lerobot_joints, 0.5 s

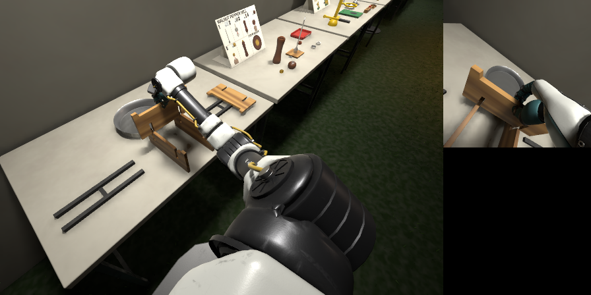R joints 32 33 83 31 -73 2, 589 -455 202, 11 2 -99, 99 -10 11, 5, tips 16 47 122, 23 67 124, 7 67 124, -11 43 56, -22 42 51. Torso joints 455. Base. Head -55 50. Camera 36 -69 702, 37 -52 -77, -82 -57 0
{"j1.pos": 32.2, "j2.pos": 32.8, "j3.pos": 82.7, "j4.pos": 31.0, "j5.pos": -72.6, "j6.pos": 2.0, "grip.pos": 6, "thumb_x.pos": 15.6, "thumb_y.pos": 46.9, "thumb_z.pos": 121.9, "index_x.pos": 22.6, "index_y.pos": 67.5, "index_z.pos": 124.5, "middle_x.pos": 6.6, "middle_y.pos": 67.3, "middle_z.pos": 124.3, "ring_x.pos": -10.6, "ring_y.pos": 42.6, "ring_z.pos": 55.9, "little_x.pos": -22.1, "little_y.pos": 42.1, "little_z.pos": 51.0, "t1.pos": 454.5, "forward.pos": 0.0, "left.pos": 0.0, "turn_left.pos": 0.0, "pan.pos": -55.1, "tilt.pos": 50.1}

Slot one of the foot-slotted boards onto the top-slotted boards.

{"j1.pos": 31.6, "j2.pos": 32.5, "j3.pos": 82.2, "j4.pos": 30.8, "j5.pos": -71.6, "j6.pos": 1.8, "grip.pos": 0, "thumb_x.pos": 19.0, "thumb_y.pos": 75.2, "thumb_z.pos": 104.8, "index_x.pos": 20.8, "index_y.pos": 48.6, "index_z.pos": 117.7, "middle_x.pos": 5.5, "middle_y.pos": 49.6, "middle_z.pos": 116.8, "ring_x.pos": -10.8, "ring_y.pos": 42.9, "ring_z.pos": 55.6, "little_x.pos": -21.5, "little_y.pos": 41.6, "little_z.pos": 51.3, "t1.pos": 454.6, "forward.pos": 0.0, "left.pos": 0.2, "turn_left.pos": 0.0, "pan.pos": -55.0, "tilt.pos": 50.1}
